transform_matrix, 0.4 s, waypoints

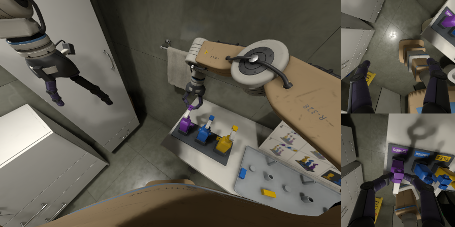R 496 -127 214, -9 5 -99, -45 -89 -1, 17, tips 0 -16 146, 0 18 146. L 343 258 426, 0 0 -100, 0 -100 0, 126, tips 0 75 146, 0 -74 147. Base. Camera 92 -1 683, 61 -2 -79, -3 -100 0
right matrix: 0.886 -0.454 -0.092 0.496 -0.451 -0.891 0.054 -0.127 -0.106 -0.006 -0.994 0.214; gripper: 0.017; thumb: 0.000 -0.016 0.146; index: 0.000 0.018 0.146
left matrix: 1.000 0.000 -0.002 0.343 0.000 -1.000 0.001 0.258 -0.002 -0.001 -1.000 0.426; gripper: 0.126; thumb: 0.000 0.075 0.146; index: 0.000 -0.074 0.147
base: 0.000 0.000 0.000

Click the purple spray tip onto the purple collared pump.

right matrix: 0.891 -0.446 -0.086 0.493 -0.445 -0.895 0.034 -0.126 -0.092 0.008 -0.996 0.200; gripper: 0.002; thumb: 0.000 0.000 0.139; index: 0.000 -0.007 0.135
left matrix: 1.000 0.000 -0.002 0.342 0.000 -1.000 0.000 0.258 -0.002 0.000 -1.000 0.426
